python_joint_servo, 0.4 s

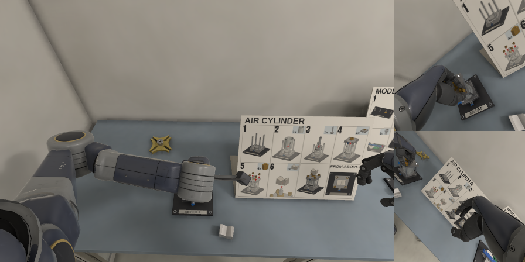R joints 80 69 -55 116 85 -92 -2, 402 -293 290, 0 0 -100, 87 50 0, 34, tips 15 22 125, 23 71 125, 6 71 125, -10 41 66, -21 39 60. L joints 31 67 -99 119 29 -101 99, 414 87 129, 1 0 -100, -97 -26 -1, 3, tips 15 -34 125, 16 -59 126, 6 -44 74, -10 -40 66, -21 -39 59. Torso joints 654. Base. Head 15 45. Camera 111 20 667, 68 18 -71, 26 -97 0
right.servo_j([1.392, 1.209, -0.968, 2.020, 1.487, -1.611, -0.037])
right.gripper.move(0.034)
right.move_thumb(0.015, 0.022, 0.125)
right.move_index(0.023, 0.071, 0.125)
right.move_middle(0.006, 0.071, 0.125)
right.move_ring(-0.010, 0.041, 0.066)
right.move_little(-0.021, 0.039, 0.060)
left.servo_j([0.549, 1.172, -1.729, 2.072, 0.500, -1.758, 1.721])
left.gripper.move(0.003)
left.move_thumb(0.015, -0.034, 0.125)
left.move_index(0.016, -0.059, 0.126)
left.move_middle(0.006, -0.044, 0.074)
left.move_ring(-0.010, -0.040, 0.066)
left.move_little(-0.021, -0.039, 0.059)
torso.move(0.654)
base.move(0.000, 0.000, 0.000)
head.move(0.263, 0.787)

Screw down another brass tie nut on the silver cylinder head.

right.servo_j([1.391, 1.211, -0.967, 2.020, 1.487, -1.612, -0.036])
right.move_ring(-0.010, 0.041, 0.065)
left.servo_j([0.796, 1.306, -1.826, 2.134, 0.605, -1.242, 1.227])
left.gripper.move(0.000)
left.move_thumb(0.016, -0.043, 0.122)
left.move_index(0.017, -0.051, 0.123)
left.move_middle(0.006, -0.044, 0.072)
left.move_ring(-0.009, -0.040, 0.064)
left.move_little(-0.021, -0.039, 0.057)
head.move(0.263, 0.784)
